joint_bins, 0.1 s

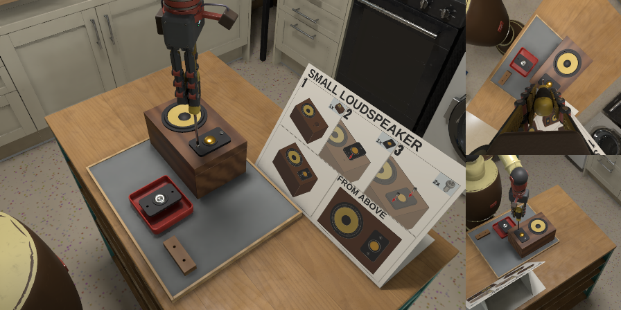R joints 15 2 25 88 0 66 -133, 555 -135 300, 0 0 -100, 88 48 0, 30. Torso joints 255. Camera 120 -608 803, 52 43 -74, 64 -77 0

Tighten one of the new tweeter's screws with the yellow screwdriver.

128 128 128 128 128 128 128 41 128
